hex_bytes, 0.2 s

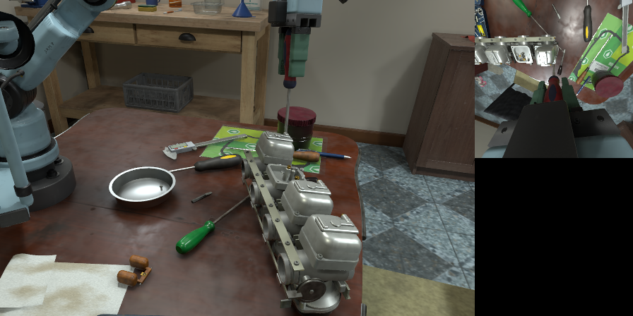R 104 169 660, 0 99 -16, -33 15 93, 31. Camera 424, 1 48 88, 100 -3 0

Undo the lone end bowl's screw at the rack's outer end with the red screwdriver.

80680080880D80080FC43
